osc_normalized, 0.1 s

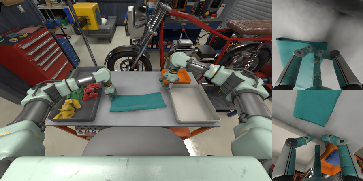R 557 -238 999, 0 0 -100, 100 0 0, 30, tips 0 -23 147, 20 11 147, -20 11 147. L 518 195 917, 0 0 -100, 71 71 0, 1, tips 0 -2 140, 10 -7 148, -10 -7 148. Base. Head 0 52. Camera 103 0 1533, 61 0 -79, 0 -100 0

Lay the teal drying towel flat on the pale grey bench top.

[0.000, 0.000, 0.000, 0.000, 0.000, 0.000, 0.58, 0.000, 0.000, 0.000, 0.000, 0.000, 0.000, 0.000, 0.000, 0.000, 0.000, 0.000, 0.000, 0.000, 0.000, 0.000, 0.85, 0.000, 0.000, 0.000, 0.000, 0.000, 0.000, 0.000, 0.000, 0.000, 0.000, 0.000, 0.000, 0.000, 0.000]
